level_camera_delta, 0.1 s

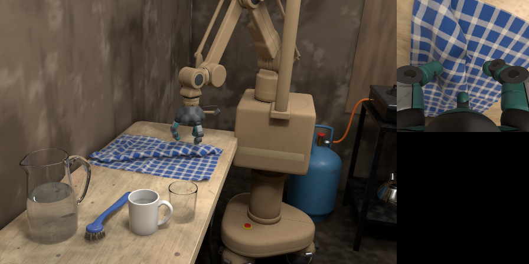R -13 501 1303, 0 100 0, -42 0 -91, 68, tips 0 -44 120, 38 22 120, -38 22 120. Camera 592, 1 35 94, 100 -4 0

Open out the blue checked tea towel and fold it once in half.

R501507501500488500501t500500500i500500500m500500500
